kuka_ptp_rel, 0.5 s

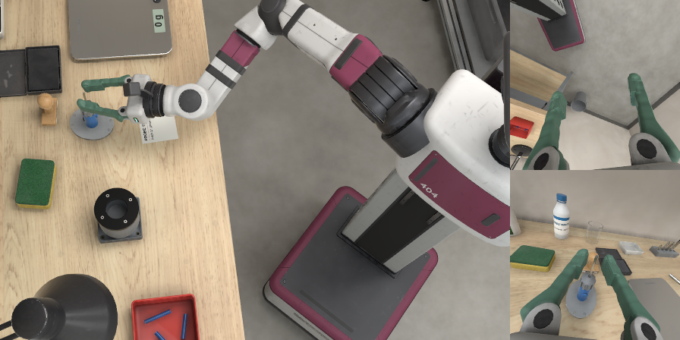R joints -31 64 100 -29 -57 -68, 317 -667 135, 49 -84 -21, -86 -50 0, 24. L joints 3 130 127 -54 69 -150, 271 287 262, 0 0 -100, 0 100 0, 100. Torso joints 814. Camera 675 -157 1354, -34 -13 -93, -60 79 11

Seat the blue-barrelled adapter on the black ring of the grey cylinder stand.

R: PTP_REL {A1 2.01, A2 -1.96, A3 -0.59, A4 1.39, A5 -0.82, A6 -2.89}
R: GRIP(48.0)
L: PTP_REL {A1 -0.28, A2 0.42, A3 -0.06, A4 0.26, A5 -0.37, A6 -0.24}
